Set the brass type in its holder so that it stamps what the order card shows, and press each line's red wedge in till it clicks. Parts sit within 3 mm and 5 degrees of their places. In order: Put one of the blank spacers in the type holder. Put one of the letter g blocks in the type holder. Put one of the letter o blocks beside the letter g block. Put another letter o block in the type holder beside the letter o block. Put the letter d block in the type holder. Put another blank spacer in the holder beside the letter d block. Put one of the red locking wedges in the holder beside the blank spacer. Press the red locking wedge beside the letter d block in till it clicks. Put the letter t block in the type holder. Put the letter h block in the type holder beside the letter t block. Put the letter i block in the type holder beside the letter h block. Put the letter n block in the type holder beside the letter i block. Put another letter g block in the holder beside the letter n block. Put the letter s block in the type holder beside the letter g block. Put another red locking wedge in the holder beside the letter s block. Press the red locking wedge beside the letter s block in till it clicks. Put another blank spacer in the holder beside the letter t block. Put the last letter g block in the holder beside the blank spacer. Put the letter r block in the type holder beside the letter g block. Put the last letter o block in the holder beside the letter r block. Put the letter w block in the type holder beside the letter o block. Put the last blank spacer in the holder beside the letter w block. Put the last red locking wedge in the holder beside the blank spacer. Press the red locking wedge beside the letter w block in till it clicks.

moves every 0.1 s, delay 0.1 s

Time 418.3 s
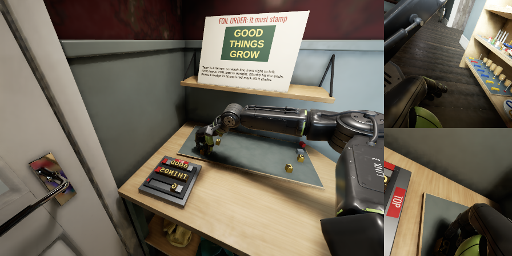C531 R510603378501600500429500570018t515524624i515570626m506543574r490540566l478539560e590545320 L420725168481557420404506527096t515512623i521394624m504394625r487393622l472396602e431635229 E474531

Rt500505500i500494500
Rt500504500i500495500
Rt500504500
Rt501509497i502488496m500500499r500500499l501500499
Rt502519493i504479492m500500497r500500497l501500497
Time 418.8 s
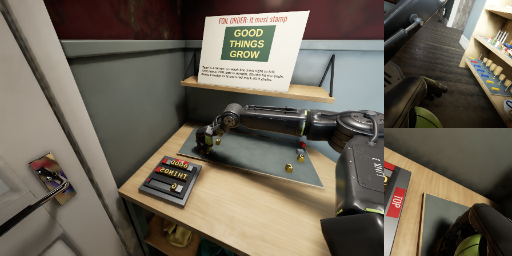C531 R510603378501600500429500570010t515529625i515564626m506543574r490540566l479539560e590545320 L420725168481557420404506527096t515512623i521394624m504394625r487393622l472396602e431635229 E474531

Rt502520493i504479492
Ri503481493m500500497r500500497l501500497
Rt502523492i503478491m500500497r500500497l501500497
Rm500500497
Ri503479492m500500497r500500497l500500498
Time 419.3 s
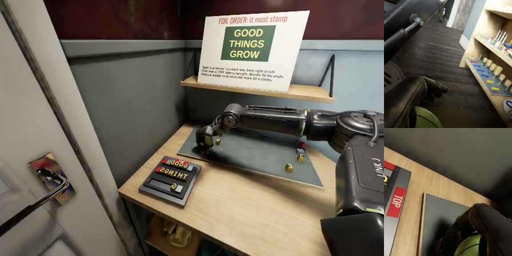C531 R510603378501600500429500570009t515529624i516562625m507543569r491540561l480539555e590545320 L420725168481556420404506527096t515512623i521394624m504394625r487393622l472396602e431635229 E474531

Rt503521493m500500497r500500497l500500498
hold
R499498500t502519494i503481493m500500497r499501498l500501498
Rm500500497
Rt502518495i503482494
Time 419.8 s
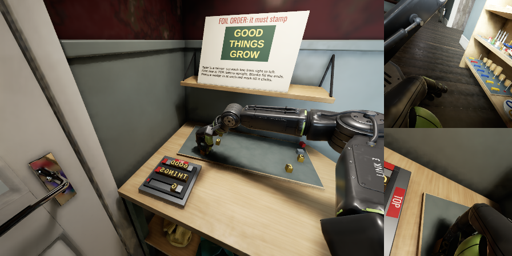C531 R510603378501600500429500570009t515529624i515562625m507544565r490540557l479540552e590545320 L420725168481556420404506527096t515512623i521394624m504394625r487393622l472396602e431635229 E474531

Ri503483494m500501498r500501499l500501499
hold
R499497499t502517495i503484495m500501499r500502499l500501499
R499489499t502516495
R498480497500501500500
R492476488500508500500i502484495
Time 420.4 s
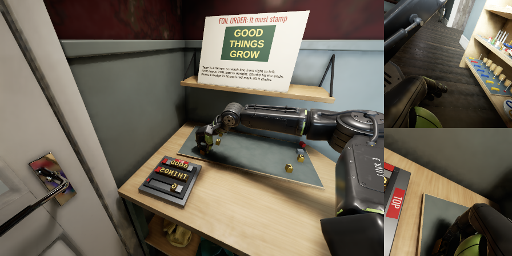C531 R510600378501600500429500570009t515529624i516563626m507545563r490542556l478541551e590544319 L420725168481556420404506527096t515512623i521394624m504394625r487393622l472396602e431635229 E474531

R486478478500514500500t502515496i502485495
R482482474500517500500
R481487474500519500500t502514496e488483503
R481492474500519500500t501514496i501486495e483481505
R481495474500519500500
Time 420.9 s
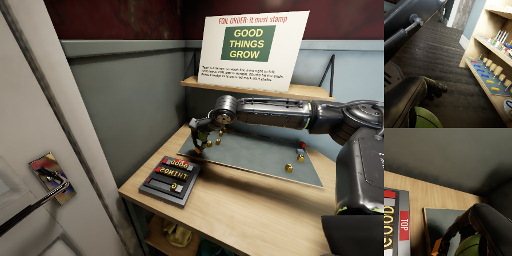C531 R502591367500600501451500587010t516529624i516563626m507545563r490542556l478541551e586536320 L420725168481557420404506527096t515512623i521394624m504394625r487393622l472396602e431635229 E474531

R481497473500519500500
R481498473499519500500t502515495i503485495
R480498474499519500500t502517495i503484495
R480498474500519499500i503483495
R480499475500518499500t501518495i502482494
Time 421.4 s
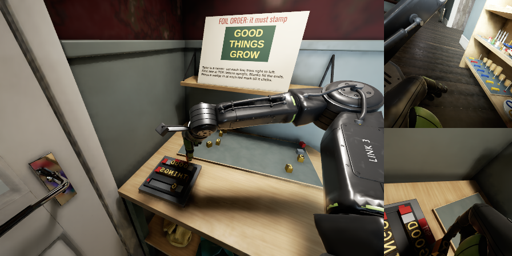C531 R492591353500600500484500599009t516529624i516563625m507545563r490542556l478541551e570528325 L420725168481557420404506527096t515512623i521394624m504394625r487393622l472396602e431635229 E474531

R481500475500518500500e460484505
R482502475499519500500t501516495i502483494e458486503
R482503475499519500500t502515496i503485495e457489502
R482504476500518500500t502514496e458493501
R484504477500517500500t501513496i502486495e460495499
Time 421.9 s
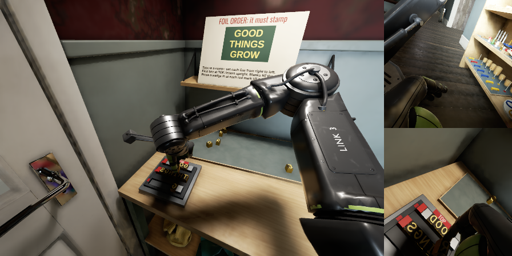C531 R482592340501600500519500598009t515529624i516563626m507545563r490542556l478541551e548522327 L421725168481557420404507527096t515512623i521394624m504394625r487393622l472396602e431635229 E474531

R488506482500514500500i501487496
R492505488500509500500
R497503493499504500500t501515496i502486496
Rt502516495i503485495
Rt502515496
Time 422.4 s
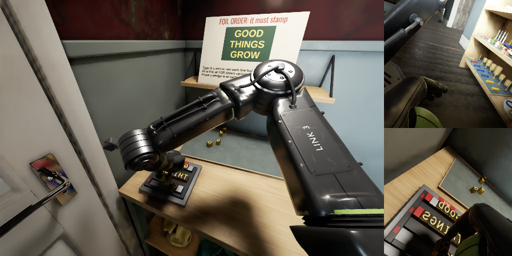C531 R478595333501600499536500593010t515529624i515563626m507545563r490542556l478541551e538522327 L421725168481557420404507527096t515512623i521394624m504394625r487393622l472396602e432635229 E474531

R500499500i502485495
R500500500
R501505500500501500500
R502511500
R501512500
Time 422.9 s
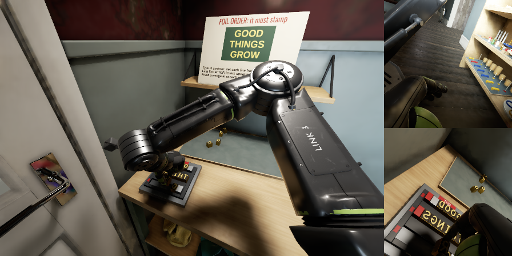C530 R478596333501600499537500593010t516529624i515563625m507545563r490542556l478541551e538523327 L421725168481557420404507527096t515512623i521394624m504394625r487393622l472396602e432635229 E474531

R501509500
R502507499
R503505498
R503503498
R503502499
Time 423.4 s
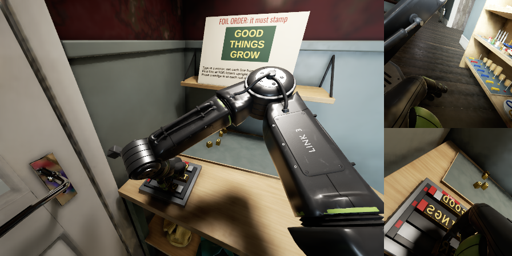C531 R478601333501600499537500593010t516529624i515563625m507545563r490542556l478541551e537525328 L421725168481557420404507527096t515512623i521394624m504394625r487393622l472396602e432635229 E474531

R502501499
R500500499
hold
hold
Rt500514496
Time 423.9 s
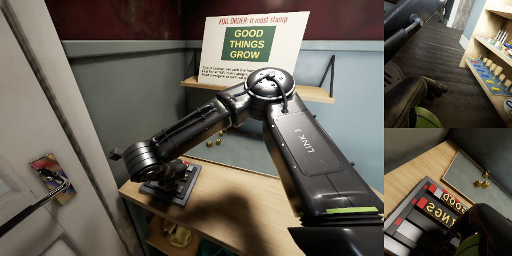C531 R479602332501600499537500593010t516529624i515563625m507545563r490542556l478541551e537526328 L421725168481557420404507527096t515512623i521394624m504394625r487393622l472396602e432635229 E474531

hold
hold
hold
R501500500
hold
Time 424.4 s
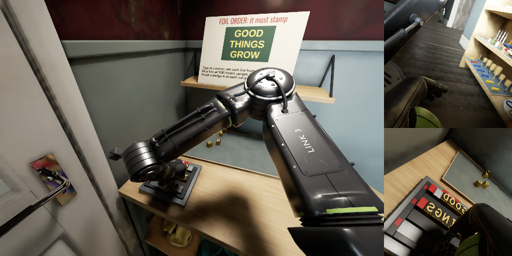C531 R479602332501600499537500593010t515529624i515563625m507545563r490542556l478541551e537526328 L421725168481557420404507527096t515512623i521394624m504394625r487393622l472396602e432635229 E474531

hold
hold
R501499500t501507498i501493498
R502498500t499500500i500499500
Rt500498500i500502500
R501496500t500496500i500504500
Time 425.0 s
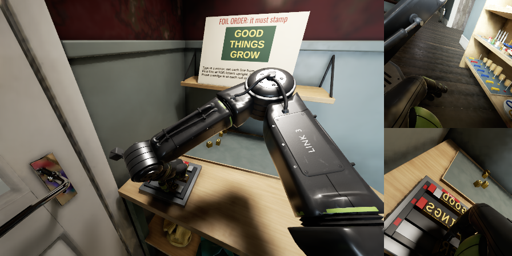C531 R479602333501600499537500593012t515527624i515564626m507545563r490542556l478541551e538526329 L421725168481557420404507527096t515512623i521394624m504394625r487393622l472396602e432635229 E474531

R501488500t500494500i500507500m500500502r500499502l500499501
R503481503500502500500i500506500m500497504r500497503l501497503
R512481516500506500500t500498500i500503500m500499509r500498506l500498505
R522485531500511500500m500499507r500499504e524496498
R530490543500515500500t500501500m499501506r500500503l500500502e528500500
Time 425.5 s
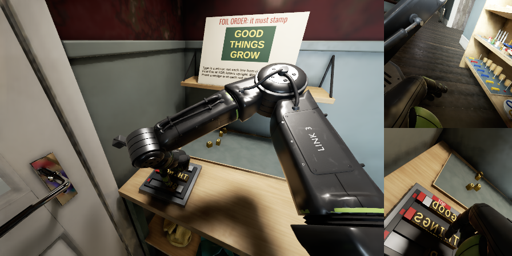C530 R484594340501600499545500589019t515522624i515570626m507543571r490540561l478539555e544523328 L421725168481557420404507527096t515512623i521394624m504394625r487393622l472396602e432635229 E474531

R533493549500517500500r500500502l501500502e526504501
R535497553501518500500r500500502e523508502
R536500554501518500500m500500502r500500502e519510503
R536501553501518500500r500500502l500500502e514511503
R534501552501518500500r500500502e507509503
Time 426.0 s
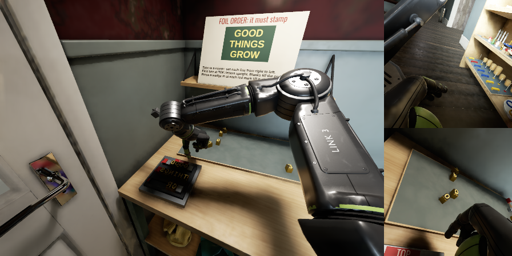C531 R502593367500600499571501570019t515523624i515571626m506543574r490540564l479539558e556527328 L421725168481556420404507527096t515512623i521394624m504394625r487393622l472396602e431635229 E474531

R531502548500516500500
R528503543501514500500l500500501
R523505536501512499500
R517507529501510499500
R511508519501507500500
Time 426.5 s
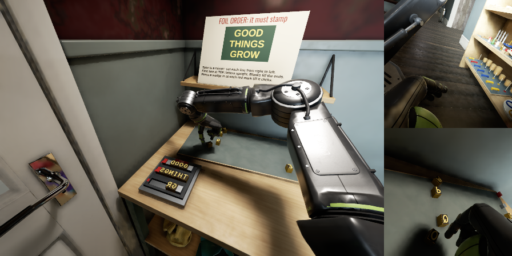C531 R516596389500600498587501550019t515523624i515571626m506543574r490540566l478539559e554533331 L421725168481556420404507527096t515512623i521394624m504394625r487393622l472396602e431635229 E474531

R507508511501504500500
R503504505
hold
hold
hold
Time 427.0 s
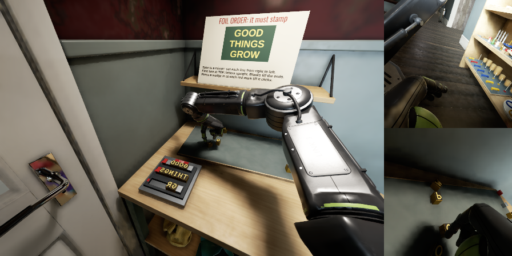C531 R518598393500600499588500547019t515523624i515571626m506543574r490540566l478539559e554535332 L421725168481556420404507527096t515512623i521394624m504394625r487393622l472396602e431635229 E474531

hold
hold
R499498499
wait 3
R500506498
R500512498
R500513498
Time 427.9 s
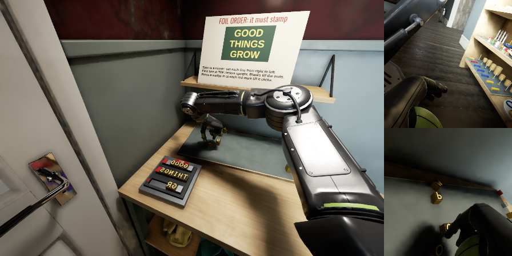C531 R518600392500600499588500547019t515523624i515571626m506543574r490540566l478539559e554536332 L421725168481557420404507527096t515512623i521394624m504394625r487393622l472396602e431635229 E474531

R500509499
R500504499
hold
hold
Rt500505500i500494500
hold
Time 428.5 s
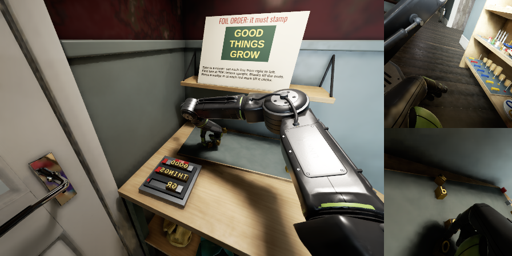C531 R518603392500600499588500547019t515523624i515570626m506543574r490540566l478539559e553538333 L421725168481556420404507527096t515512623i521394624m504394625r487393622l472396602e431635229 E474531

Rt500505500i500494500
Rt500504500i500495500
Rt500502500i500498499
Rt501512497i502486496m500501498r500500499l501501499
Rt502523492i504476490m500500497r500500497l501500497
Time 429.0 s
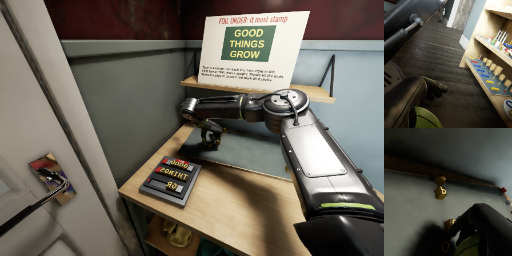C531 R518603392500600499588500547010t515528625i515564625m506543574r490540566l479539559e553538333 L421725168481556420404507527096t515512623i521394624m504394625r487393622l472396602e431635229 E474531

Rt503526490i505474489m500500497
Ri504475490m500500497r500500497l501500497
Rt502524492i504476491m500500497r500500497l501500497
Rt502523492i504477491m500500497
Rt502521493i504478492m500500497r500500497l500500498
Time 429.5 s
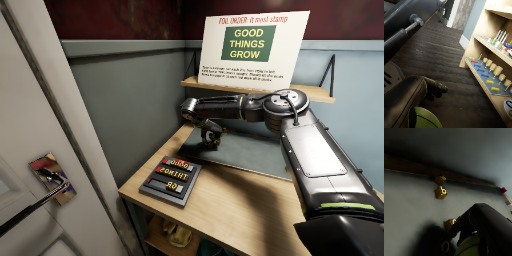C531 R518603392500600499588500547009t515530624i515562625m506544569r490540561l480539555e553538333 L421725168481556420404507527096t515512623i521394624m504394625r487393622l472396602e431635229 E474531

Rt502519494i503481493m500500497r500500497l500500498
R500493499t502516495i503484495m500500497
R499484499t501514496i502485495m500500497r500501498l500501498e498491498
R494477492500498500500i502486496m500500497e500485495
R486474480500494500500t501513496
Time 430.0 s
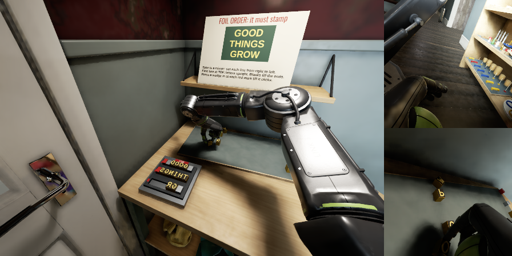C531 R517598391500600499588500548009t515529624i515563625m507544565r491540557l479540552e553534331 L421725168481556420404507527096t515512623i521394624m504394625r487393622l472396602e431635229 E474531

R477476469500490500500m500501498r499501499l500501499
R471482463500487500500
R468489459500486500500t501513497i502487496r499501499
R468493457500485500500r500502499l500501500e494487495
R468495457499485500500e491487495
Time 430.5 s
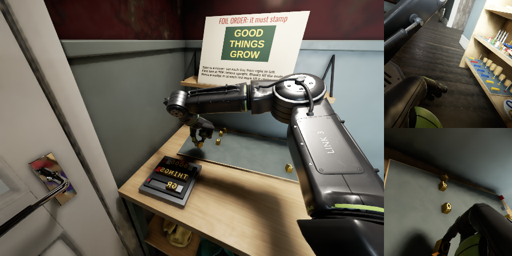C531 R502590372500600500574500567010t515529624i515563626m507545563r490542556l478541551e554527329 L421725168481556420404507527096t515512623i521394624m504394625r487393622l472396602e432635229 E474531

R468498457499485500500e488490497
R468500457500485500500t501512496i502488496
R468501458500485500500t501511497
R469502459499485500500i502489497
R470502461499486500500t501514496i502487496e479494497
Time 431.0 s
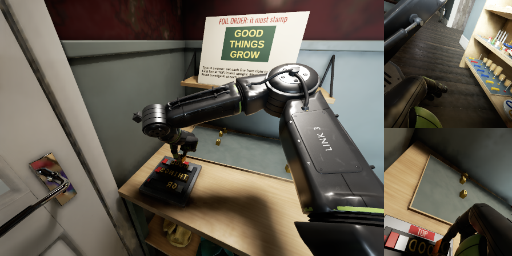C531 R485591349501600500553500585010t515529624i515563625m507545563r490543556l478542551e545523328 L421725168481557420404507527096t515512623i521394624m504394625r487393622l472396602e432635229 E474531

R474502465499487500500t501516495i502485495e479494496
R479503471500489501500e482497497
R485504478500492501500t502515496e486499498
R490506485499495500500
R494505491499497500500
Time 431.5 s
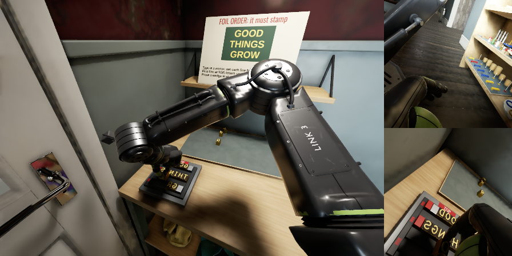C530 R474593335501600500537500593010t515529624i515563625m507545563r490543556l478542551e536522326 L421725168481557420404507527096t515512623i521394624m504394625r487393622l472396602e432635229 E474531

hold
R500500499
hold
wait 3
R502499501
hold
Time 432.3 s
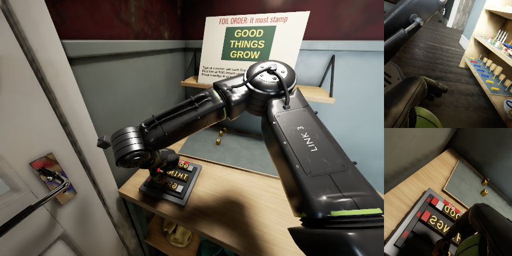C531 R473594335501600499536500593010t515529624i515563625m507545563r490543556l478542551e535522326 L421725168481557420404507527096t515512623i521394624m504394625r487393622l472396602e432635229 E474531

hold
hold
R501506499500501500500
R501512499500502500500
R500513499
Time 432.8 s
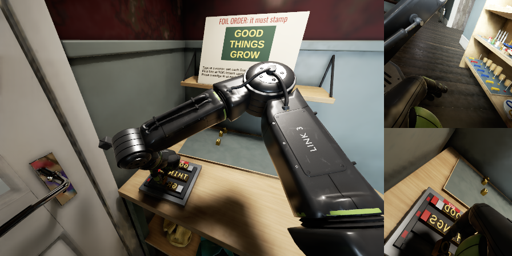C531 R474597334501600499537500593010t515529624i515563625m507545563r490543556l478542551e534523327 L421725168481557420404507527096t515512623i521394624m504394625r487393622l472396602e432635229 E474531

R500510500
R502508499
R503507499
R504504499
R504502499
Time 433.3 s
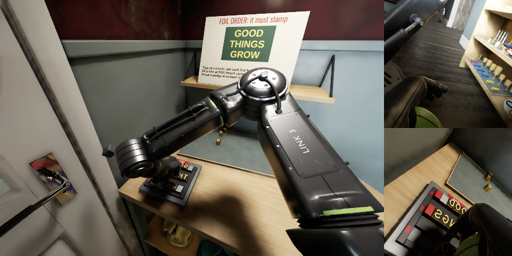C531 R474602334501600499538500593010t515529624i515563625m507545563r490543556l478542551e534526328 L421725168481557420404507527096t515512623i521394624m504394625r487393622l472396602e432635229 E474531

R502501499
R501501499
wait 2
Rt500508498i501492498
R501500500t499500500i500499500
R501499500t500498500i500502500
R501497500t500496500i500504500
R501490500t500493500i500509500m500500502r500499502l500499501
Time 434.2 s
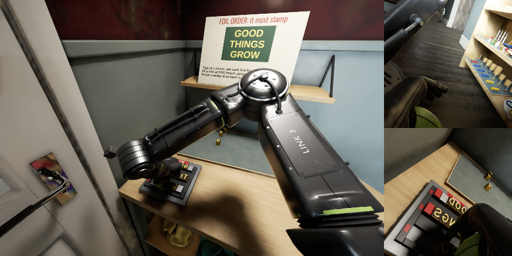C531 R475602334501600499538500593013t515527624i515564626m507545563r490543556l478542551e534526328 L421725168481557420404507527096t515512623i521394624m504394625r487393622l472396602e432635229 E474531

R503482503500499500500m500497504r500497503l500499503
R512480515500496498500t500497500i500505500m500499508r500498506l500499503
R522482529500493495500i500501500m500499507r500499504l501498506e528492498
R531487541500491492500m500501506r500500503e536496499
R536492548500489491500m500500504r500500502l500500503e539502500
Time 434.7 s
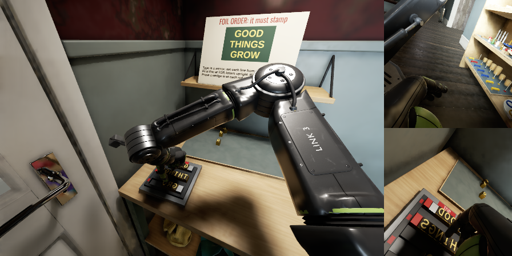C530 R481594343506600499531499595021t515521624i515572626m507543571r490540562l478539556e546523327 L421725169481557420404507527096t515512623i521394624m504394625r487393622l472396602e432635229 E474531

R538497551501488491500r500500502l500500502e539506500
R537499551501487491500r500500502e535507499
R537500550502487491500r500500502e532508498
R536499549503487491500r500500502e529511498
R535499549503486491500r500500502e529519500
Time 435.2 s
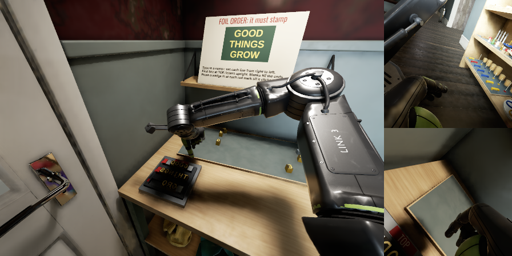C531 R502593370522597503508495600021t515521624i515572626m507543574r490540565l478539559e564527327 L421725168481556420404507527096t515512623i521394624m504394625r487393622l472396602e431635229 E474531

R536500550503486491500
R537500551504487491500
R536498550504487491500e520519499
R536498549504486492500e518519499
R536500548505486492500e514513498
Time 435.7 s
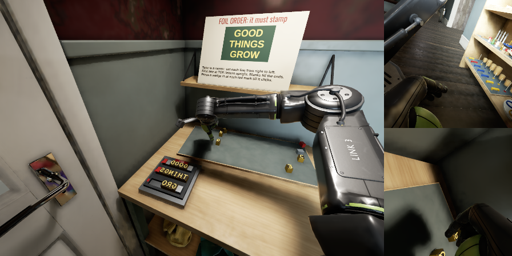C531 R522593397536592515482491598021t515521624i515572626m507543574r490540566l478539559e576537326 L421725168481556420404506527096t515512623i521394624m504394625r487393622l472396602e431635229 E474531

R533502544505488493500e509510499
R527504538505489494500e506514501
R521506532504491495500e504516502
R518507526503492496500
R512507518503494498500
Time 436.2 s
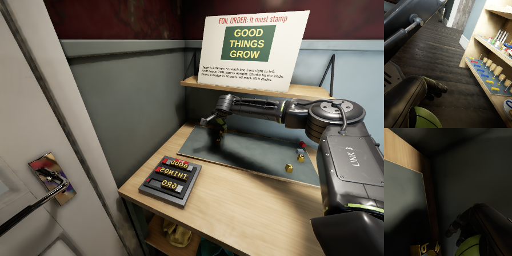C531 R538595419542586529461488592021t515521624i515572626m507543574r490540566l478539559e578543327 L420725168481557420404506527096t515512623i521394624m504394625r487393622l472396602e431635229 E474531

R508507511502497499500
R503503505502499499500
hold
hold
hold
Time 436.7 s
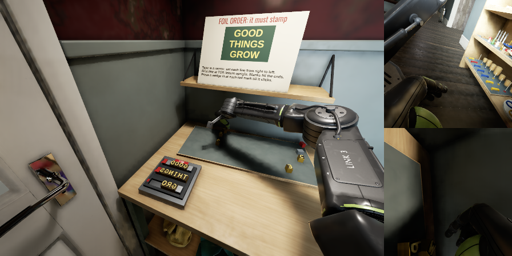C531 R541598423543584533457487589021t515521624i515572626m507543574r490540566l478539559e578545327 L420725168481556420404506527096t515512623i521394624m504394625r487393622l472396602e431635229 E474531

hold
hold
R498498498
hold
hold
R499498499
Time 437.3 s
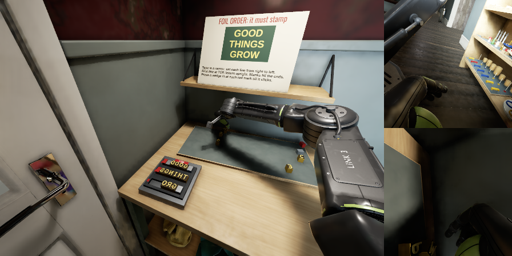C531 R541598423543584533457487589021t515521624i515572626m507543574r490540566l478539559e578545327 L420725168481556420404506527096t515512623i521394624m504394625r487393622l472396602e431635229 E474531

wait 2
R499508499
R499517498500502500500
R499518498
R499512499
R500506499
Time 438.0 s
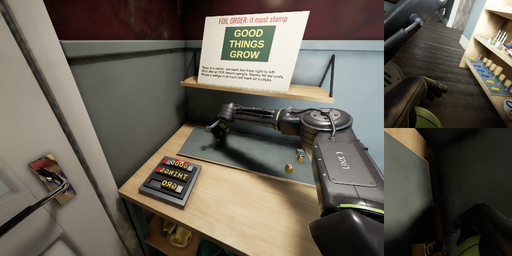C531 R541604423543584532459487590021t515521624i515572626m507543574r490540566l478539559e577548328 L420725168481556420404506527096t515512623i521394624m504394625r487393622l472396602e431635229 E474531

hold
hold
hold
Rt500510500i500494500
hold
Rt500505500i500494500
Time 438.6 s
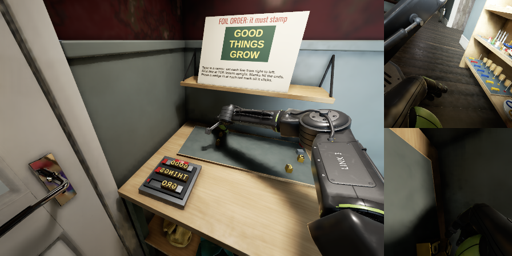C531 R541605423543584532459487590013t515528625i515568626m507543574r490540566l478539559e577548328 L420725168481556420404506527096t515512623i521394624m504394625r487393622l472396602e431635229 E474531

Rt500499500i500494500
Rt501509497i501489497r500500499
Rt503523492i504477491m500500497r500500497l501500498
Rt504532487i506471486
Rt503530488i504473488m500500497r500500497l501501497
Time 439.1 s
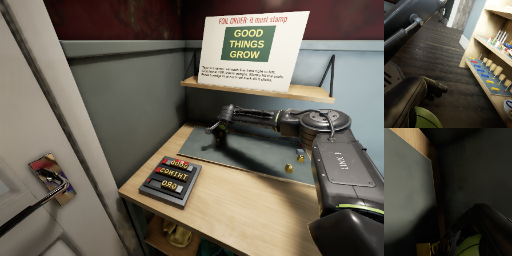C531 R541605423543584532459487590008t515530624i516563625m507543572r490540564l479539558e577548328 L420725168481556420404506527096t515512623i521394624m504394625r487393622l472396602e431635229 E474531

Rt504532487i505472487m500500497r500500497
Rt504531488i505473488m500500497r500500497l500500498
Rt505530488m500500497r500500497l500500498
Rt506529489i504474489m500500497r500500497l500500498
Rt504526490i504478491m500500497l500501498
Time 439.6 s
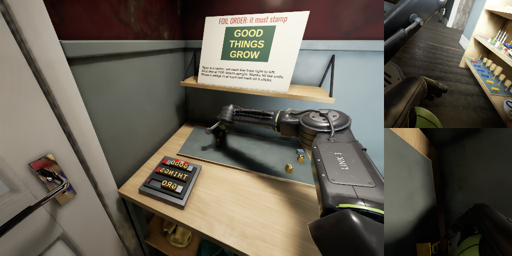C531 R541605423543584532459487590008t514530624i515562625m507543567r490540560l479540554e577548328 L420725168481556420404506527096t515512623i521394624m504394625r487393622l472396602e431635229 E474531

R499493499t504523492i503481493m500500497r500501497l500501498
R499484500t503521493i503482494l500501498
R494476495500502500500t503520493i503483494m500501498
R486473484500506500500t503519494i503484495r499501499l500501499e496485499
R477476474500509500500m500501499e492483500
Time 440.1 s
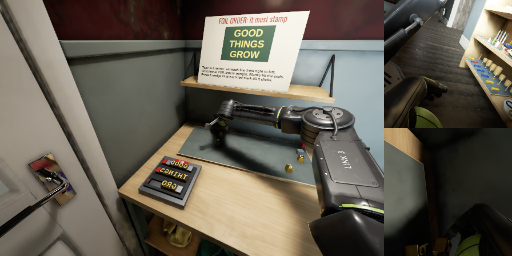C531 R538597420544584530463487592009t515530624i516563625m507544564r490541557l478541552e577544327 L420725168481556420404506527096t515512623i521394624m504394625r487393622l472396602e431635229 E474531

R471481467500512500500t502520494i502483494m500501499r499502499
R468488462500513500500i502482493
R467493460500514499500
R466497459499515499500e472490507
R466501459499515500500e467489507
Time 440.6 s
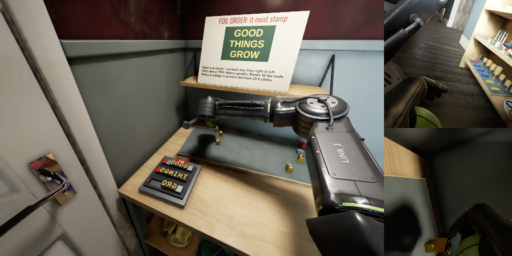C531 R522592401550584519485487598009t515530624i515563625m507545563r490543556l478542551e568538330 L420725168481557420404506527096t515512623i521394624m504394625r487393622l472396602e431635229 E474531

R467505461500514500500t502521493i503482494
R468510464500513499500t502522492i503481493
R473514469499512499500
R479516476499509500500
R486516484500506500500
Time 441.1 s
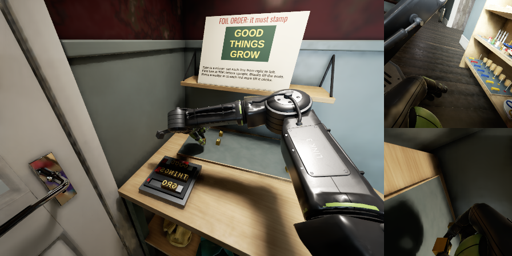C531 R508597383553584508507486599009t515530624i515563625m507545563r490543556l478542551e552539333 L421725168481557420404507527096t515512623i521394624m504394625r487393622l472396602e432635229 E474531

R492515491500504500500
R497510496t502522492i504480493
R499504498
hold
Ri502479492
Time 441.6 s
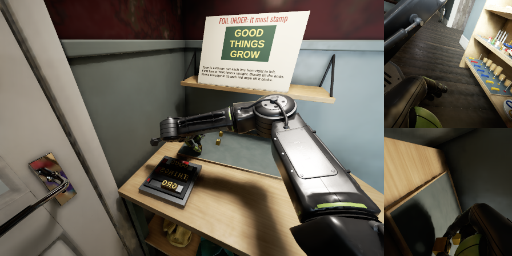C531 R505602381554584506511486599009t515531624i517564625m507545563r490543556l478542551e548541334 L421725168481557420404507527096t515512623i521394624m504394625r487393622l472396602e432635229 E474531

Rt502523491i502478491
hold
hold
R502499500
Rt503525491i503477491
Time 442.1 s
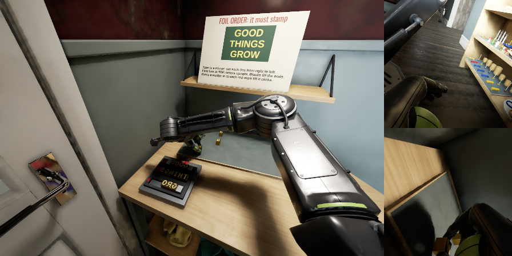C531 R505602381554584506511487599009t515531624i516563625m507545563r490543556l478542551e549541334 L421725168481557420404507527096t515512623i521394624m504394625r487393622l472396602e432635229 E474531

R501499499
hold
hold
R499502500t502523491i503479492
R498506500
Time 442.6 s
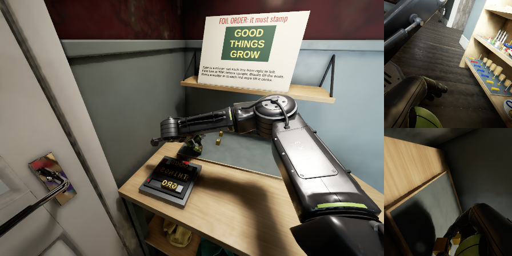C531 R505603381553584506511487599009t515531624i515563625m507545563r490543556l478542551e549542334 L421725168481557420404507527096t515512623i521394624m504394625r487393622l472396602e432635229 E474531

R499506500e496499500
R500504499e498499500
hold
hold
hold
R500499499t502512497i502489497
